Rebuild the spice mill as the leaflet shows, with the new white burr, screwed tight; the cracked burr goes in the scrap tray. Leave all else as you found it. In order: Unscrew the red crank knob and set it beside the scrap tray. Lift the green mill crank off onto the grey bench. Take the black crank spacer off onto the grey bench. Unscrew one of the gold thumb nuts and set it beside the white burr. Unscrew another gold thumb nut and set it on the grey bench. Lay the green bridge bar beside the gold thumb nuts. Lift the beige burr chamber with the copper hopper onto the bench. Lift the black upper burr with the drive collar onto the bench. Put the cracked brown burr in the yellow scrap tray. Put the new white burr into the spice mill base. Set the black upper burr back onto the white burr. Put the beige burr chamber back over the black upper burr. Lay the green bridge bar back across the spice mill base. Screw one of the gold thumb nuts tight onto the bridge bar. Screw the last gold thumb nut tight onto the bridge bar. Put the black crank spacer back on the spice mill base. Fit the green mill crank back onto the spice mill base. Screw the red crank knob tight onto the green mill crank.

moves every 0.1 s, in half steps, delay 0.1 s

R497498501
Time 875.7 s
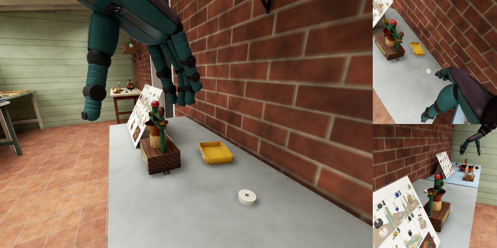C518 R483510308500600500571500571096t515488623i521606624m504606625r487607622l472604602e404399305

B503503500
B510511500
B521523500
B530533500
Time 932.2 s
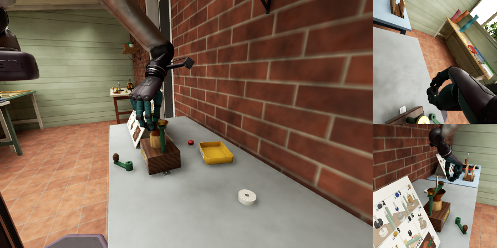C518 R472540371499600500464500407019t515529624i524563626m506562625r490543556l478542551e428428359

R506600414
R504600413499506497500
R505600416498506499500
R502600419
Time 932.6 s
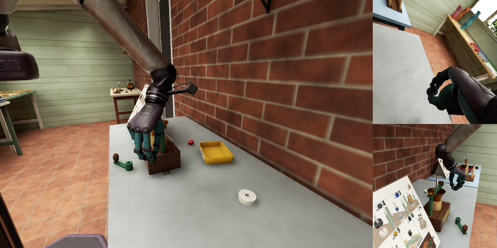C518 R473557357500600500461500408019t515529624i524563626m506562625r490543556l478542551e430440354

R502600427500504500500
R500596446e500582485
R498588466501502498500e502580492
R497570482
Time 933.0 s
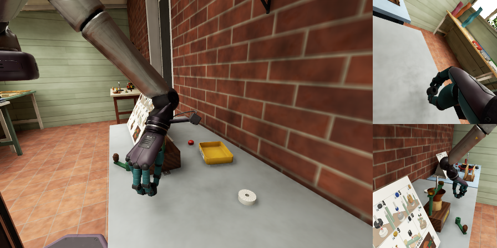C518 R474574345499600500459500409019t515529624i524563626m506562625r490543556l478542551e430454351

R498550493t501508498i499496499m500497499
R499528497t500503500i500499500m500499500
R498514499t500499500i500501500m500501500
R498504499t500497500i500503500m500503500
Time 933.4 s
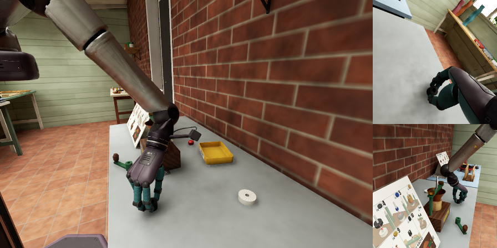C518 R474583344500600500458500409020t515528625i524563626m506563626r490543556l478542551e431463351

Rt500495500i500505500m500505500
Rt500487499i500514499m500514499r500500503l500498504
Rt500491500i500511500m500511500r500499504l500499503
Rr500498507l501498506
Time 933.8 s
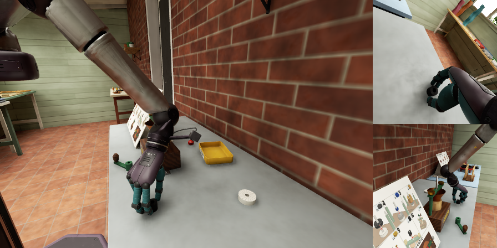C518 R474583344500600500458500409037t515520624i524572625m506572625r490542557l478541552e431463351

Rm500502500r500499504l501499502
R498484499r500501504l501498503
R498458499r500500502l501499503
R498428506500512500500r500500502l500500504
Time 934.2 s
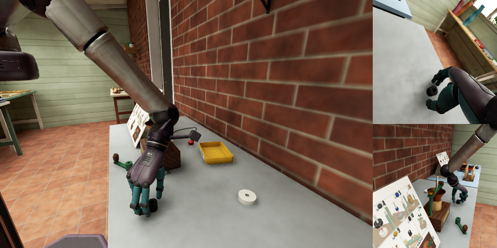C518 R474582344500600500458500409045t515517624i524577626m506576625r490542563l479539556e431463351

R498408512500534500500l500500502
R500406525500564500500r500499501l500500501
R501416538500594500500r500499501
R500428548500618500500
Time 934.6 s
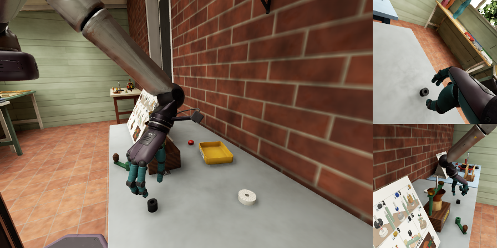C518 R474568346500600500439500421045t515517624i524577626m506576625r490541565l478539559e430455350

R500434552502628501500r500500501
R500436554502634501500
R498438554502634501500
R498438554502634501500
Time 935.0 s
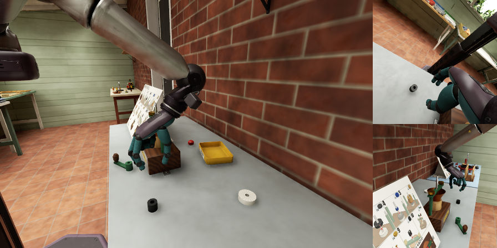C518 R475557354501600500402501481045t515517624i524577626m506576625r490540566l479539559e430456350

R498438552502634501500
R498436552502634501500e446488418
R498436552504634501500e423490398
R498436552504636501500e407492389
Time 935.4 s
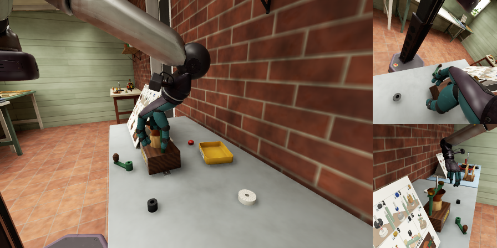C518 R475547363501600499416501554045t515517624i524577626m506576625r490540566l479539559e425454341

R499434550502636501500e402474398
R500434552503636499500t500499500m500501500e402452413
R500432554503634499500
R499440556503636499500e414410454
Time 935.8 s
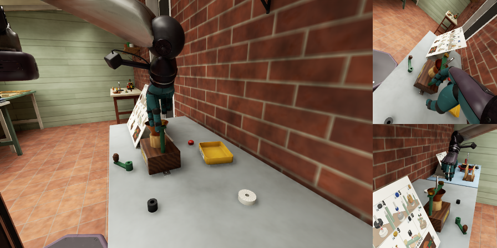C518 R475537371500600499478501597045t515517624i524577626m506577625r490540566l479539559e410450325

R500450561503636499500e433396481
R500466567503632499500
R498482573503626497500
R499500569503612497500
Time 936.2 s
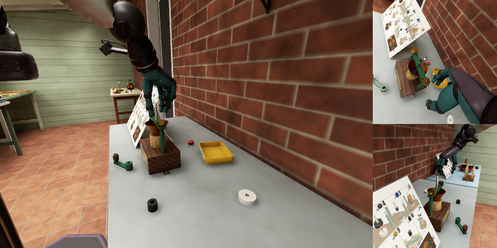C518 R475529381499600498551502586046t515516624i524577626m506577625r490540566l479539559e399433321

R500524552503586497500
R503536532501558496500
R502532513
hold
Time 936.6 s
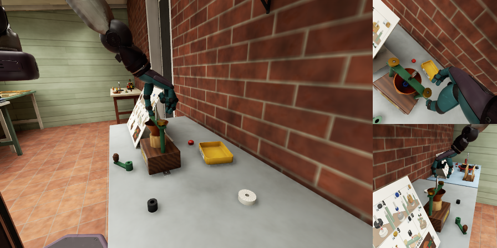C518 R476533390499600500585500553046t515516624i524577626m506577625r490540566l479539559e408412342

hold
hold
hold
R496512501
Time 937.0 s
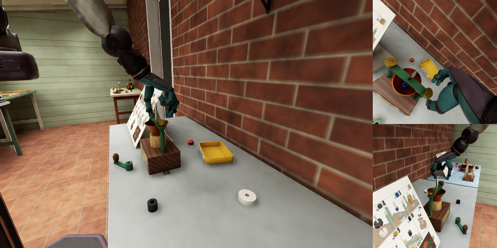C518 R476534390500600500586500550046t515516624i524577626m506577625r490540566l479539559e410411346

R496524501
R496532501500502500500
R498530499t500506500i500493500m500494500
R498520499t500512500i500487500m500488500
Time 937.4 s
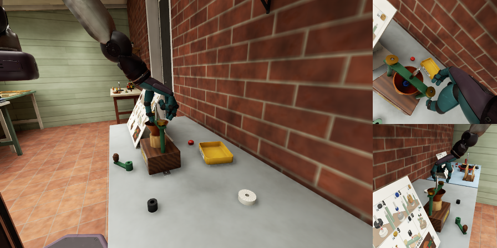C518 R476538390500600500587500550046t515516624i524577626m506577625r490540566l479539559e412413346

R498512499t500512500i500486500m500488500
Rt500511500i500487500m500488500
Rt500507500i500495499m500495500
Rt500501499m500499499
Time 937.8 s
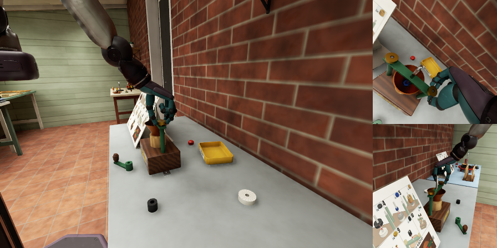C518 R476540390500600500587500550023t515526625i524564627m506564626r490540566l479539559e414415346

Rt501512496i498492497m500496497r500500499l500501499
Rt502522492i498486495m500491495r500500497l501500497
Rt503529489i497483494m500487494
R495500503500476500500t504528490m499488495r500500497l501501497
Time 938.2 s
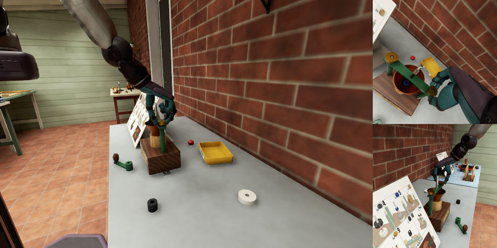C518 R476541390500600500587500550021t514528624i524564626m506564625r490540564l479539558e414415346

R494502505500438500500i497483494r500500497l501501497
R497500503500400500500e443660342
R498500499500376500500r500500497l500500498
R499498497503364499500
